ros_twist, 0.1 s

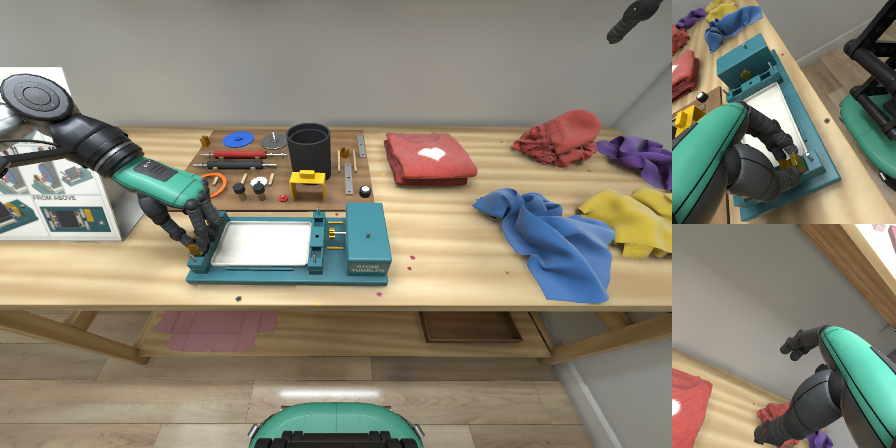R 571 -326 352, 50 -9 -86, 85 -14 50, 86, tips 15 -4 125, 24 97 126, 6 97 126, -10 40 66, -21 39 59. L 421 233 74, -20 -1 -98, -1 100 -1, 10, tips 15 -33 124, 24 -58 126, 6 -59 125, -10 -43 56, -22 -42 51. Base. Head 0 34. Camera 200 0 374, 65 0 -76, 0 -100 0

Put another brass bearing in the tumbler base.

right_twist: {linear: {x: 0.000, y: 0.000, z: 0.000}, angular: {x: 0.00, y: 0.00, z: 0.00}}
right_gripper: {position: 0.086}
right_thumb: {thumb_x: 0.000, thumb_y: 0.000, thumb_z: 0.000}
right_index: {index_x: 0.000, index_y: 0.000, index_z: 0.000}
right_middle: {middle_x: 0.000, middle_y: 0.000, middle_z: 0.000}
right_ring: {ring_x: 0.000, ring_y: 0.000, ring_z: 0.000}
right_little: {little_x: 0.000, little_y: 0.000, little_z: 0.000}
left_twist: {linear: {x: -0.020, y: -0.005, z: -0.007}, angular: {x: 0.25, y: -0.54, z: -0.01}}
left_gripper: {position: 0.000}
left_thumb: {thumb_x: 0.000, thumb_y: 0.000, thumb_z: 0.000}
left_index: {index_x: 0.000, index_y: 0.000, index_z: 0.000}
left_middle: {middle_x: 0.000, middle_y: 0.000, middle_z: 0.000}
left_ring: {ring_x: 0.000, ring_y: 0.000, ring_z: 0.000}
left_little: {little_x: 0.000, little_y: 0.000, little_z: 0.000}
cmd_vel: {linear: {x: 0.000, y: 0.000}, angular: {z: 0.00}}
head: {pan: 0.00, tilt: 0.00}
